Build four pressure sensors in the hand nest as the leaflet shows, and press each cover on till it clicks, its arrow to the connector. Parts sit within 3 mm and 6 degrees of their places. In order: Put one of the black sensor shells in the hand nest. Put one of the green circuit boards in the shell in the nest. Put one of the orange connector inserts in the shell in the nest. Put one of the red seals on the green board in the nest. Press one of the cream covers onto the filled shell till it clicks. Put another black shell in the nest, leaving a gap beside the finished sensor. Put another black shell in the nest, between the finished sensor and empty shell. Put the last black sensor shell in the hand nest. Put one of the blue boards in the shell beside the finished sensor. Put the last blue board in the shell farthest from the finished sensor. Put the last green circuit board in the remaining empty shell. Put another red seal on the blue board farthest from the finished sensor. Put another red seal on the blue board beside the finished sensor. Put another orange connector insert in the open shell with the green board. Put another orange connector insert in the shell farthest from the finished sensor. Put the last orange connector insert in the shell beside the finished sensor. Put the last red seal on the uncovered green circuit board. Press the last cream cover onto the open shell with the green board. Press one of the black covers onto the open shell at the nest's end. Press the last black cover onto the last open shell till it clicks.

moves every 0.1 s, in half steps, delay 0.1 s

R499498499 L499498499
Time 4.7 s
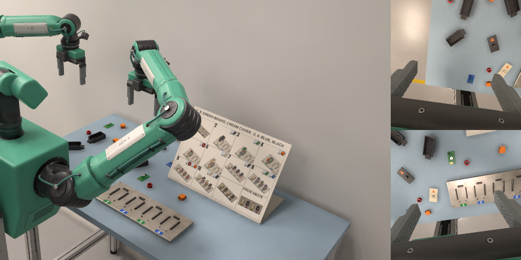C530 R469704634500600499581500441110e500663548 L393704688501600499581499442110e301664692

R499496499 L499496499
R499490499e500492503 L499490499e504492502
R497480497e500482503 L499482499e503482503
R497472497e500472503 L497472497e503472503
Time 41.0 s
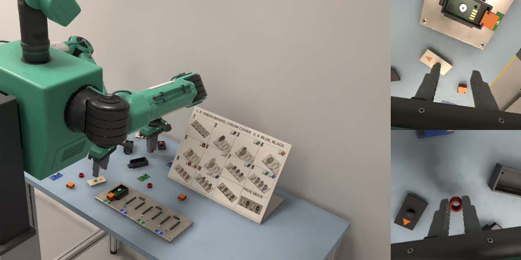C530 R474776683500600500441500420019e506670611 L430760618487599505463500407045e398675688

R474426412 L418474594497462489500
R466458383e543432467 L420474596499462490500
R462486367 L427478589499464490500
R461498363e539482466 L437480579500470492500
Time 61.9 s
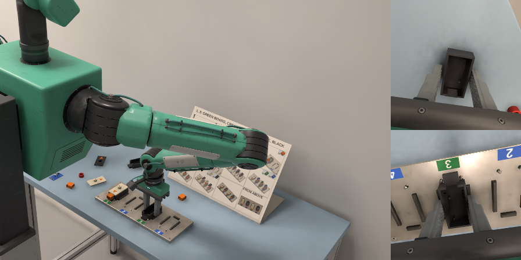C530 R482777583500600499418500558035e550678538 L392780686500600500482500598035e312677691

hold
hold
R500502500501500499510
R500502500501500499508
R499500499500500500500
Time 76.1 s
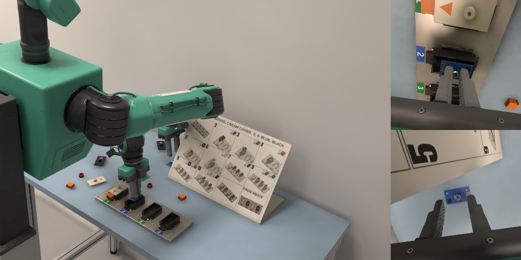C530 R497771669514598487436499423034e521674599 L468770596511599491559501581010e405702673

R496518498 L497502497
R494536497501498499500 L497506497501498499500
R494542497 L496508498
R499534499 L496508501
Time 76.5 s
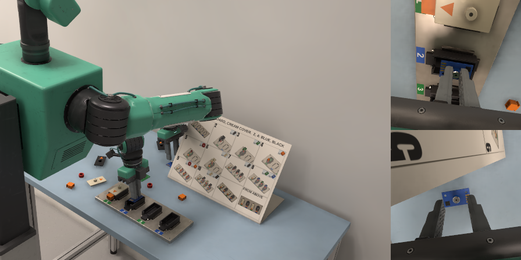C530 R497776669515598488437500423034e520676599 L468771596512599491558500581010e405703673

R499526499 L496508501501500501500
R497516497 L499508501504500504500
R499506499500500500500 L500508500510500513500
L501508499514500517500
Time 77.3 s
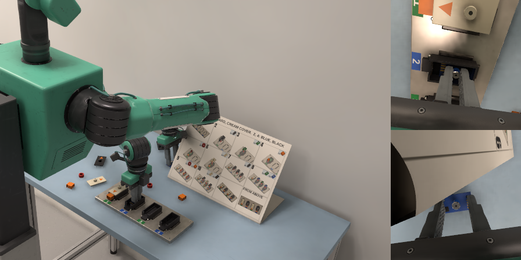C530 R497782669515598488437500423034e518680600 L468775596500600500558500581010e411703668

hold
R499498499500500500466 L497504500
hold
hold
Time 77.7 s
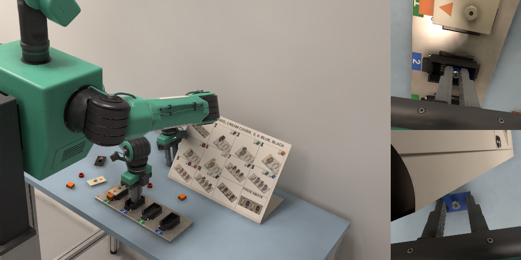C530 R497782669515598488437500423019e518680600 L468775596500600500558500581010e411703668

hold
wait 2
L497504500500500500510
L497504500500500500509
hold
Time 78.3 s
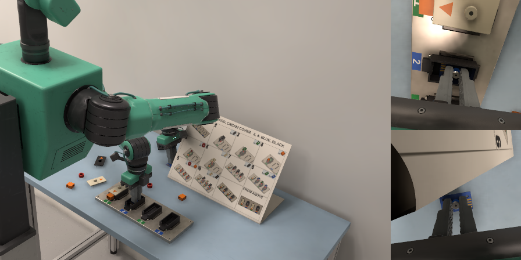C530 R497782669515598488437500423010e518680600 L468775596500600500558500581010e411703668

hold
L497488500
L496462504
L484446526
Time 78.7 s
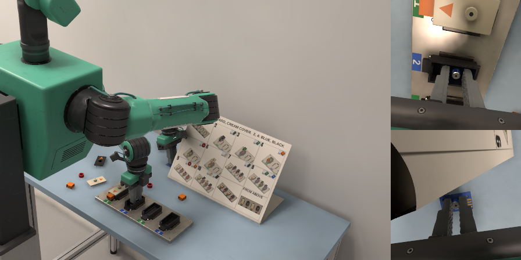C530 R497782669515598488437500423010e518680600 L468775597500600500558500581019e411703668

L464450564
L447468595500500500523
L436484613
L435496614
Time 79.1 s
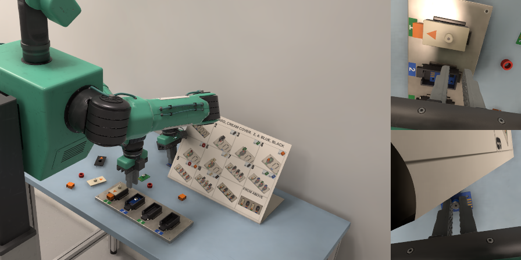C530 R497782669514598488437500423010e518680600 L461765609501600500558500581029e402696679

L435500614
L435500614
L436498613
L435498614
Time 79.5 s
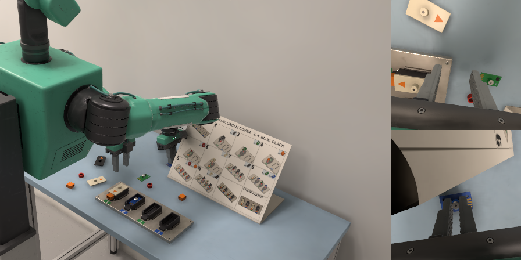C530 R497782669515598488437500423010e518680600 L448765633501600500558500581042e378689692

L436498616e395462526
L438500612e402460519
L439498613
R499482496 L438498612
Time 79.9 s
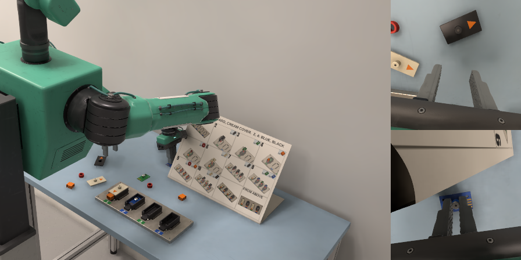C530 R497782669515598488437500423010e518680600 L434765659501600500558500581042e355681698

R497454494 L438498614501502501500
R485428481 L438498612
R464416457501500501500e532440484 L436498613
R444426429503498503500 L436498613
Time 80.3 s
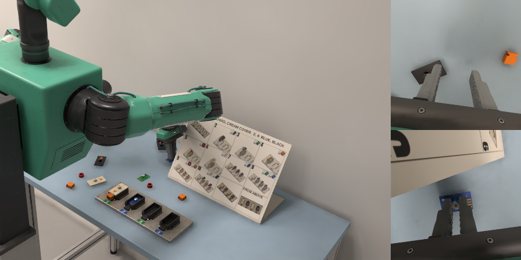C530 R495773668515598488437500423010e521675599 L421765683501600500559500581042e335675698

R429458408501498504500 L441498609
R434484387501498504500 L445502602e469484494
R458496374503498506500 L454508588e482492495
R487500364503498506500 L466518566e492502497
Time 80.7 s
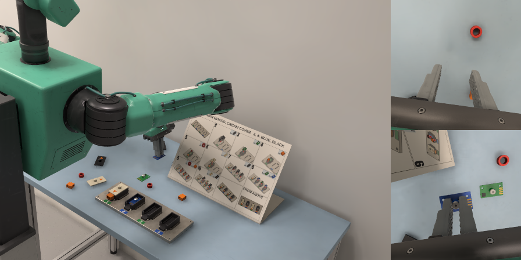C530 R481763647513599491438501422010e532665588 L407766709501600500559500581042e322671695

R508502360503498506500 L479528536
R522502361503498506500 L491524514501500501500
R535500365501498504500 L497510503
R542500367501498504500e551490382
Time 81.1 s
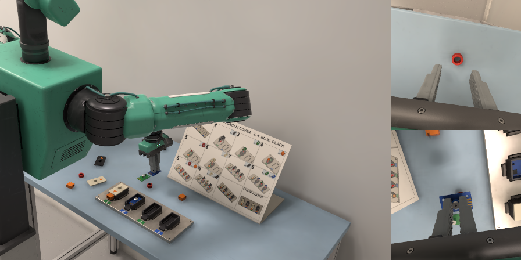C530 R482763622509599494439501421010e541664574 L403770717500600500559500581042e322673695

R544502370501498504500
R546502371501498504500e539510344
R546500374503500503500e526526324
R544504384503500503500e510524325
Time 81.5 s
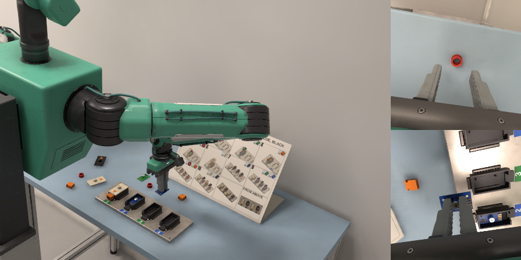C530 R492763594506600495440500420010e551663545 L403771717500600500559500581042e322673695

R538514401503498503500e496522344
R524526433e490522402
R511536468e492524463
R502532493e499518499
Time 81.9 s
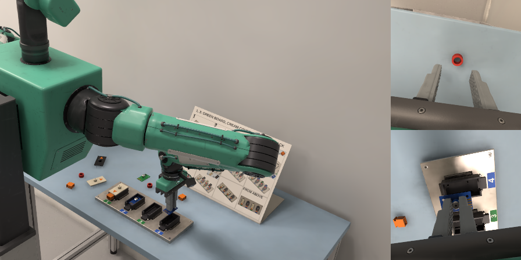C530 R499766574503600498441500419010e552668513 L403770717500600500559500581042e322673695

R500516500e501504510
Re500500508
hold
R497498497
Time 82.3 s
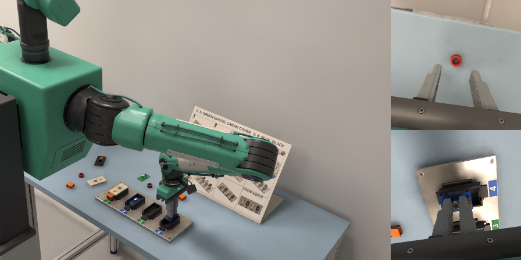C530 R500771573504600497441500419010e551670513 L403771717500600500559500581042e322673695

hold
hold
R497500497
R494500494
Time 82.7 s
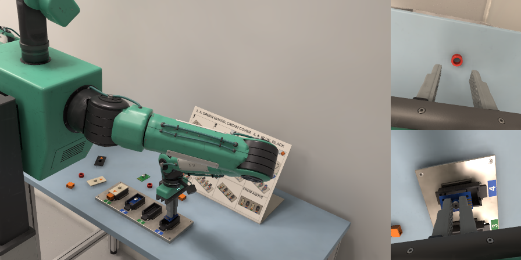C530 R500771573504600497441500419010e551670513 L403771717500600500559500581042e322673695

R494504494
R497506497
R501506499
R503506497
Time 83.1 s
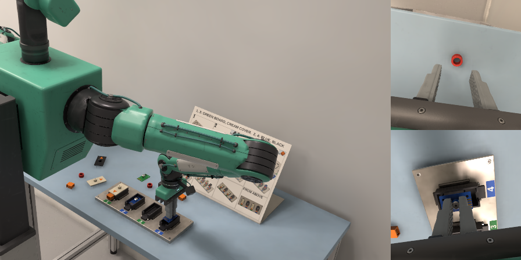C530 R499772572504600497441500419010e551671513 L403771717500600500559500581042e322673695

R501506499
R500508500497500497500
R499508501492500488500
R497510500488500481500
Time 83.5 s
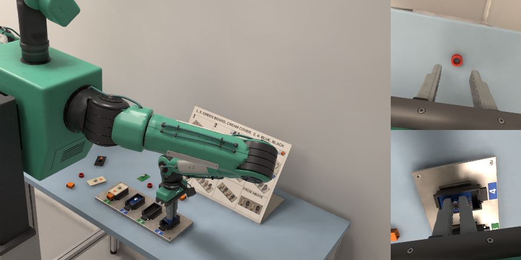C530 R500773572504600496441500419010e551672514 L403771717500600500559500581042e322673695

R497510500489500486500
R497510500493500493500
R497506497497500497500
hold
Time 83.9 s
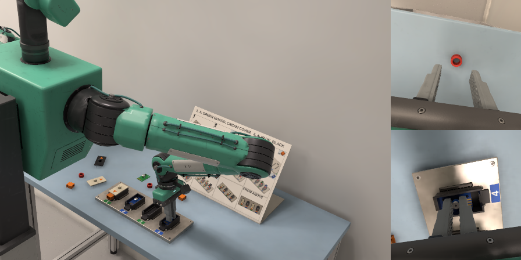C530 R499776573514598489441499419010e551675524 L403771717500600500559500581042e322673695

hold
hold
R499502499500500500510
R499502499500500500509
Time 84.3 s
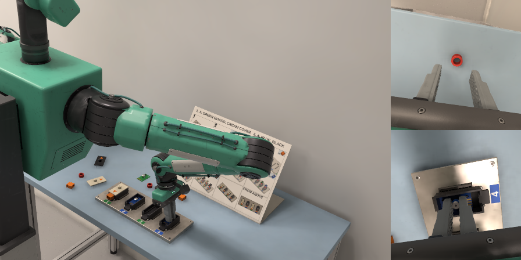C530 R499776572514598489441499419010e551676524 L403771717500600500559500581042e322673695

hold
hold
R500494497
R499472499
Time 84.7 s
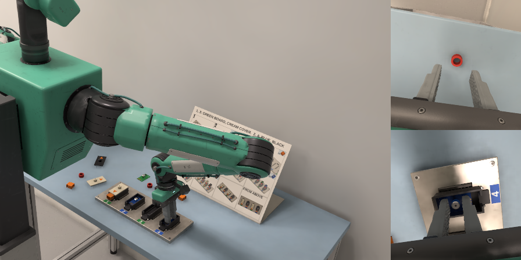C530 R499776572514598489441499419019e551676524 L403771717500600500559500581042e322673695

R496452507
R481448541503502503500
R467456576504502504515e501490574
R456474602506502506500e496500603
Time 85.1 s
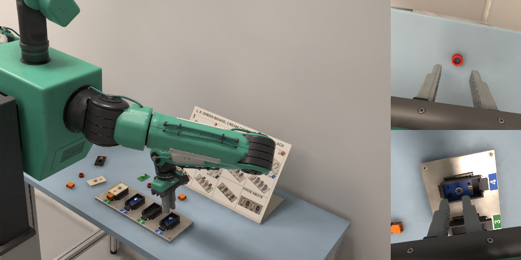C530 R497767578513599490441500420020e552673525 L403770717500600500559500581042e322673695

R453490613504502507500e487512611
R450498616505504509500e479516611
R449498615507504507500
R449498615507502507500
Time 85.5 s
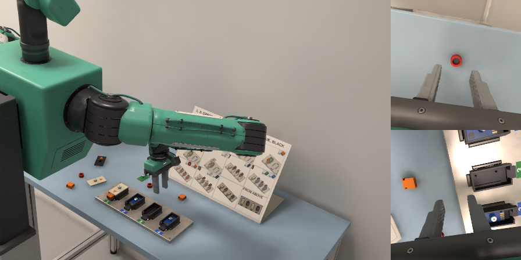C530 R487765602508599493439499421034e550675548 L403771717500600500559500581042e322673695

R450498613507502507500
R453498608507504507500
R453500605507504507500 L500498497
R462506591506502506500e463510568
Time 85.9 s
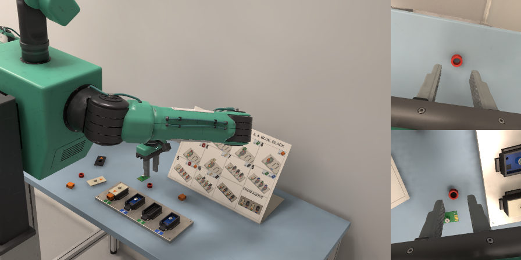C530 R477765626503600497437499422034e542679568 L403771717500600500559500581042e322673695

R468514574506502506500
R480522546
R489528524504500502500
R498520504
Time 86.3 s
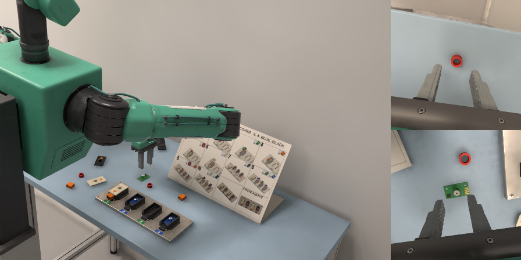C530 R471769641500600499436499423034e535682580 L403771717500600500559500581042e322673695

R501506499
hold
hold
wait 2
R502498496
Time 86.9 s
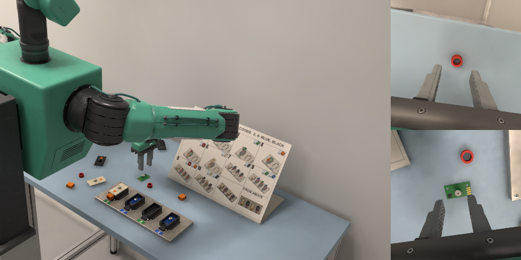C530 R471771641500600500436500423034e534683580 L403771717500600500559500581042e322673695

R503498494
hold
hold
hold
R496518496
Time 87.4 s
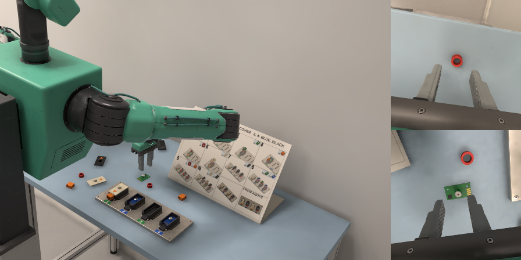C530 R471771641500600500436500423034e534683580 L403771717500600500559500581042e322673695

R493538496500498500500
R496544496
R499538496
R499526496
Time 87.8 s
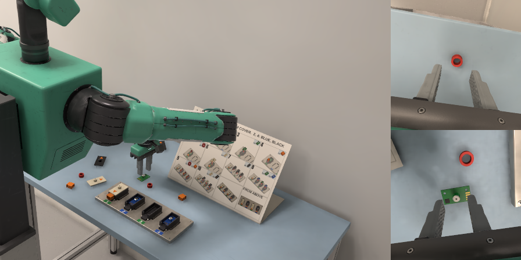C530 R470777641500600500437500422034e532687581 L403771717500600500559500581042e322673695

R500516497500500500466
hold
hold
R500498497
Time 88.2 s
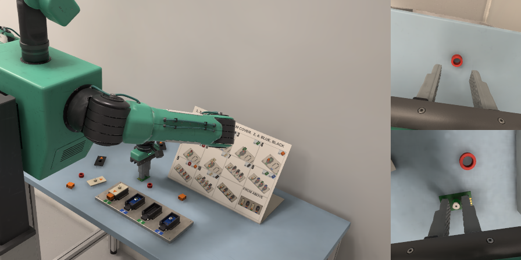C530 R470782641500600500437500423011e531690581 L403771717500600500559500581042e322673695

R500494497
R502472496
R502444490
R507420466501498501500
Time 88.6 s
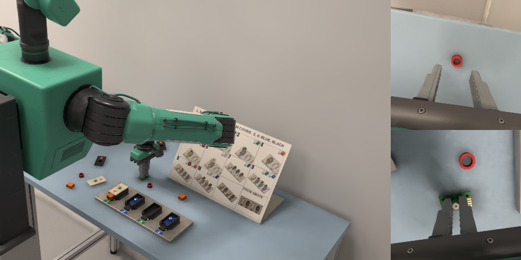C530 R470780640500600500437500422010e532688580 L403771717500600500559500581042e322673695

R514416437503498503500
R522440404506498506500
R527472380504498507500e554476397
R530492369504496507500
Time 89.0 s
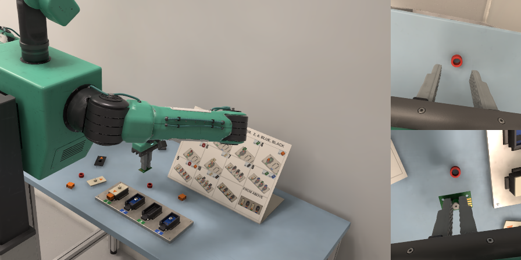C530 R473764629498600502438501422010e541680569 L403771717500600500559500581042e322673695

R530498369504496507500
R527502372504496507500
R527504378504498507500
R523510393503498506500e513486380
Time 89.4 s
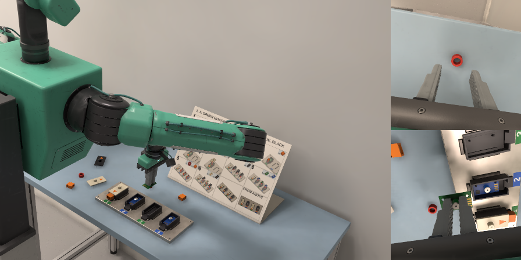C530 R479764602492600506440500420010e550678542 L403771717500600500559500581042e322673695

R518522414501498504500e504490408
R510532449500498503500
R505536479
R502524496
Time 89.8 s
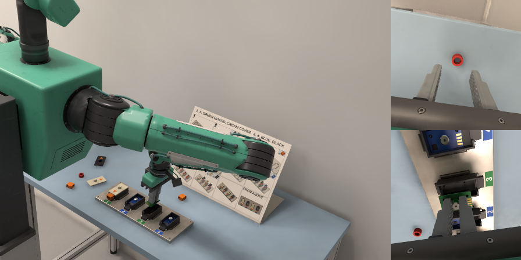C530 R483768584488599508441499419010e551676522 L403770717500600500559500581042e322673695

R499508499
hold
hold
hold
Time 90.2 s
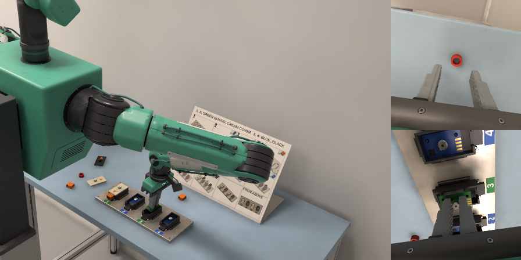C530 R483771584488599507441499419010e551678521 L403771717500600500559500581042e322673695

hold
R499498501
hold
hold
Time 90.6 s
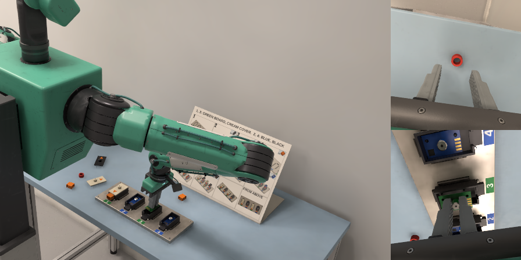C530 R483771584488599507441499419010e551678522 L403771717500600500559500581042e322673695

R499500499
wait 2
R500504500501498501500
R500508500
R502508496501498501500
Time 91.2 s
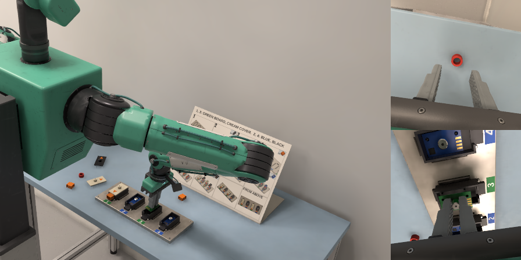C530 R483771584488599507441499419010e551678522 L403771717500600500559500581042e322673695

R502506496
R503506497500500497500
R500508500497500494500
R499510501492500488500
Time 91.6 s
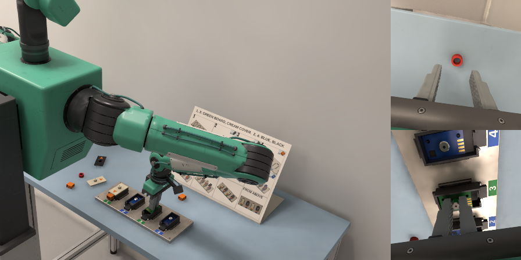C530 R483773584488599508442499418010e551679521 L403771717500600500559500581042e322673695

R497510500488500481500
R497510500489500486500
R499510499495500491500
R499506499
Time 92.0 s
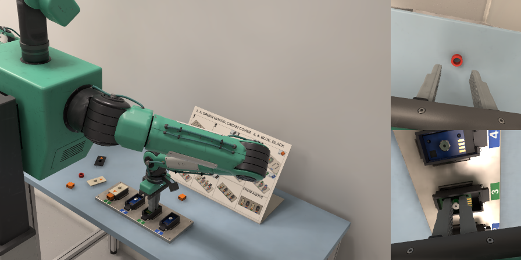C530 R483776584498600501442499418010e550682530 L403771717500600500559500581042e322673695

R497504497500500500500
hold
hold
R500504497500500500510
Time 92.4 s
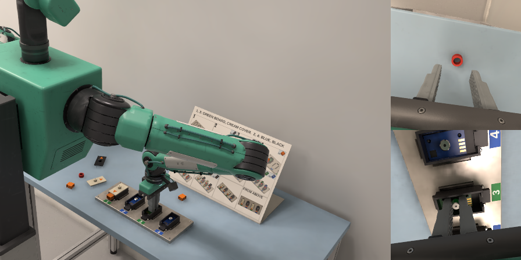C530 R483776585499600500442499418010e550683531 L403771717500600500559500581042e322673695

R500504497500500500509
R499502499
hold
R497498497
R496476498
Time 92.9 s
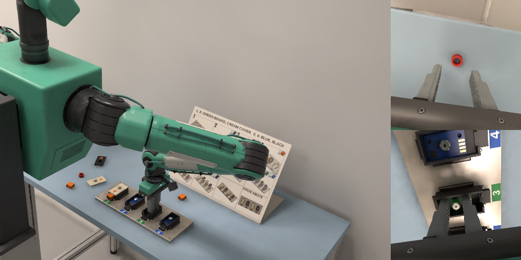C530 R483776585499600500442499418020e550683532 L403771717500600500559500581042e322673695

R490452504e507476507
R463446525e502484548
R431454546500500500523e488508594
R409474561e473528625
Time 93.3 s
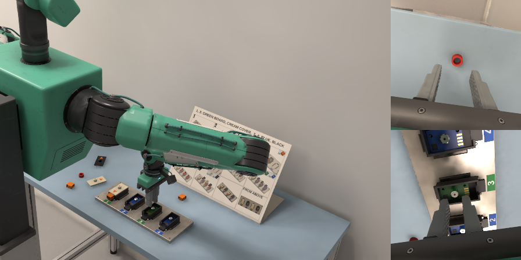C530 R480769587499600500442500419019e550680535 L403771717500600500559500581042e322673695

R398490569e457540638
R396498571e443542634
R396498571e435538626
R398498570e428534616
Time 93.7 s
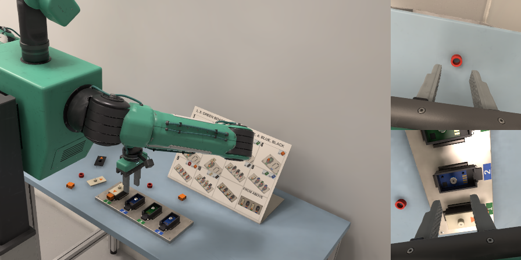C530 R460766601500600500442499419042e542688563 L403771717500600500559500581042e322673695

R398498570e419530610
R396498571501502501500
R396498571
R401498567
